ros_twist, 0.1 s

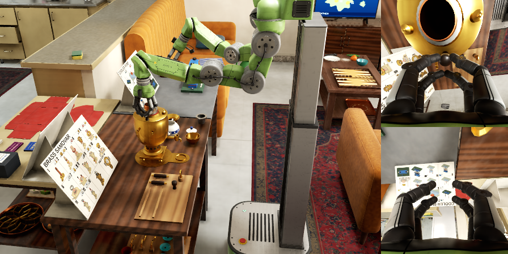R 630 -423 329, 52 -2 -85, 4 100 0, 30, tips 18 -23 147, 18 23 146, -18 23 147, -18 -23 146. L 628 184 290, 1 0 -100, -99 16 -1, 15, tips 20 16 146, 18 -15 145, -18 -7 142, -18 7 142. Base. Camera 160 1731 1111, 14 -86 -49, -99 -15 -2

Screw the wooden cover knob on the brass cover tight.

right_twist: {linear: {x: 0.000, y: 0.000, z: 0.000}, angular: {x: 0.00, y: 0.00, z: 0.00}}
right_gripper: {position: 0.030}
right_thumb: {thumb_x: 0.000, thumb_y: 0.000, thumb_z: 0.000}
right_index: {index_x: 0.000, index_y: 0.000, index_z: 0.000}
right_middle: {middle_x: 0.000, middle_y: 0.000, middle_z: 0.000}
right_ring: {ring_x: 0.000, ring_y: 0.000, ring_z: 0.000}
left_twist: {linear: {x: 0.036, y: -0.022, z: 0.001}, angular: {x: 0.04, y: -0.07, z: -2.06}}
left_gripper: {position: 0.000}
left_thumb: {thumb_x: 0.000, thumb_y: 0.000, thumb_z: 0.000}
left_index: {index_x: 0.010, index_y: -0.011, index_z: 0.007}
left_middle: {middle_x: 0.000, middle_y: 0.000, middle_z: 0.000}
left_ring: {ring_x: 0.000, ring_y: 0.000, ring_z: 0.000}
cmd_vel: {linear: {x: 0.000, y: 0.000}, angular: {z: 0.00}}
